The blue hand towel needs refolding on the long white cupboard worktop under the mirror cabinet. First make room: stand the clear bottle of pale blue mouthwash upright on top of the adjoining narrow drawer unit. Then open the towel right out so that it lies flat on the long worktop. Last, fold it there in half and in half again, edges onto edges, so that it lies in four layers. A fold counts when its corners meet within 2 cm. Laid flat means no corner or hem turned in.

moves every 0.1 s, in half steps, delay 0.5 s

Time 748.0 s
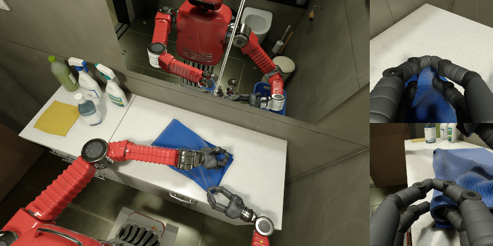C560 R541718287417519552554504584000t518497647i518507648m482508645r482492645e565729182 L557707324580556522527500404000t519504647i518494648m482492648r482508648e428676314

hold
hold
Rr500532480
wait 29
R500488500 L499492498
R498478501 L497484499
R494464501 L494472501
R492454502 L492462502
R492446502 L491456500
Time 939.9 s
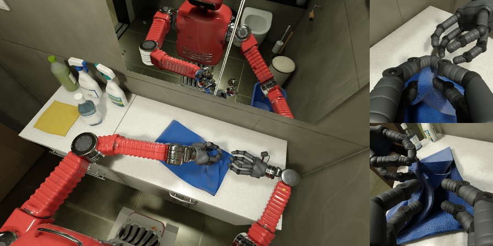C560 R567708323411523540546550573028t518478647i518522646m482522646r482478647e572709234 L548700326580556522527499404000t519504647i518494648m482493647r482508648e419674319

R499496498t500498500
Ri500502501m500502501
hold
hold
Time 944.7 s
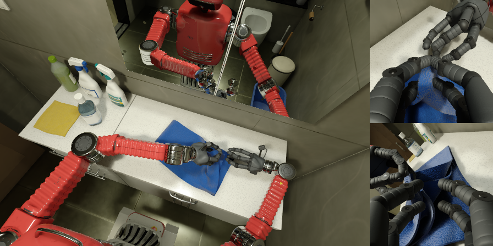C560 R565707328410520539542565563019t518482646i518517647m482517647r482483646e571707239 L548700326580556522527499404000t519504647i518494648m482493647r482508648e419674319

R482500500i500499500m500499500
R487498500t500506498i500492497m500492497r500508497
R491496500t500501500i500499500m500499500r500500501
R494498501t500503501i500498501m500498501r500502501
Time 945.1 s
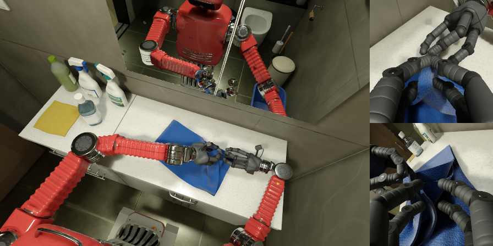C560 R561708328410521539542565563019t518483646i518517647m482517647r482483646e570709237 L548700326580556522527499404000t519504647i518494648m482493647r482508648e419674319

Rt500505498i500492497m500492497r500508497
Rt500499501i500501501m500501501r500500501
Rt500501501i500500501m500500501r500501501
Rt500501502i500500502m500499502r500501502
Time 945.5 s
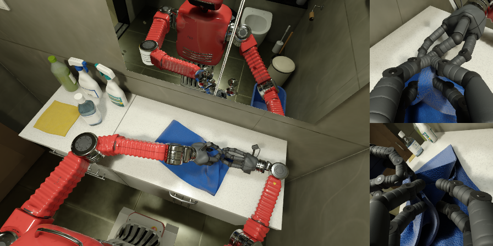C560 R558709329410521539542565563010t518486645i518512645m482512645r482488645e570711236 L548700326580556522527499404000t519504647i518494648m482493647r482508648e419674319

Rt500504500i500497500m500496500r500504500
Rt500506500i500495500m500495500r500505500
Rt500506500i500495500m500495500r500506500
Rt500505500m500494500
Rt500506500i500495500m500493499r500508499
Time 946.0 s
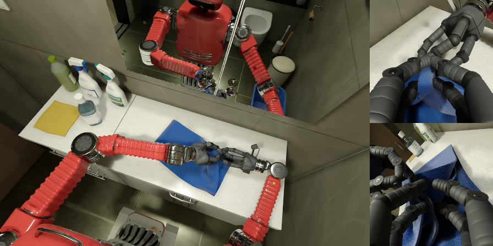C560 R558709329410520539542565563008t518487646i518511646m482511646r482489646e570711236 L548700326580556522527499404000t519504647i518494648m482493647r482508648e419674319

Rt500506499i500493499m500491498r500509498
Rt500505498i500493497m500491496r500509496
Rt500516491i500478488m500475487r500525487
Rt500524485i500466478m500463477r500537477
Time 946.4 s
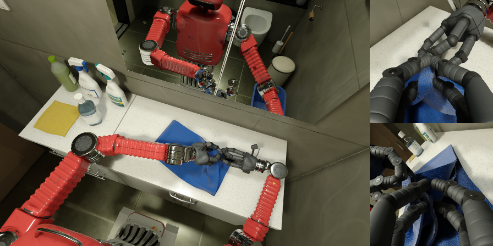C560 R558709329410520539542565563000t518493647i518507647m482509648r482491648e570711236 L548700326580556522527499404000t519504647i518494648m482493647r482508648e419674319

Rt500528482i500461473m500458471r500542471
hold
hold
Ri500462473
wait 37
Lt500477486i500537475m500536477r500464476
Lt500481489i500531481m500530482r500469482
Lt500484491i500527484m500526486r500473485
Lt500486493i500524487m500523488r500476488
Lt500487494i500522489m500521490r500479490
Lt500488495i500520490m500519491r500480491
Lt500489495i500519491m500518492r500481491
Lt500489495i500518491m500517492r500482491
Lt500490495i500517492r500483492
Lm500516493
Li500516492r500484492
hold
hold
Lt500491496r500484493
Lm500515494
hold
R501498497
R504500495499502498500
R509502495497502499500 Li500515493
R512504496497502499500
R512504496497504499500
R513506495496504497500
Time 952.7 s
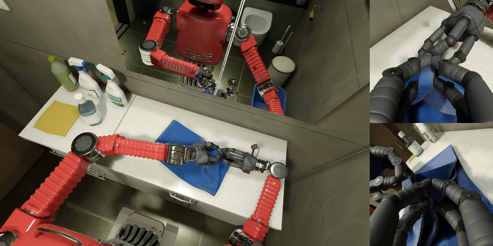C560 R558709329410520539542565563000t518497647i518506647m482507648r482493649e570711236 L548700326580556522527499404000t519505647i518494648m482492648r482509649e419674319

R513506495 Lm500515493
R514506497497502499500
R512506496497504499500
R512506496
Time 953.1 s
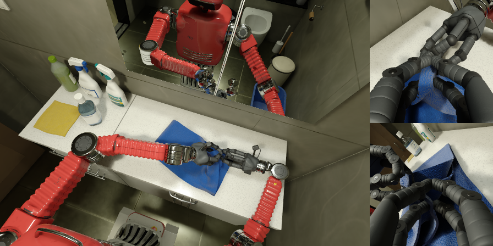C560 R560710328411521539543566562000t518497647i518506647m482507648r482493649e570711236 L548700326580556522527499404000t519505647i518494649m482492648r482509649e419674319

R511504494499502498500
hold
Rm500462472r500543470
hold
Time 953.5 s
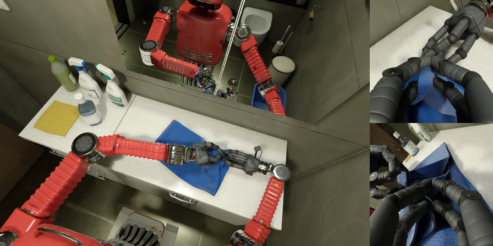C560 R562712328412523541545567559000t518497647i518506647m482507648r482492649e571710236 L548701326580556522527499404000t519505647i518494649m482492648r482509649e420674319

R504500498499500498500
hold
hold
hold
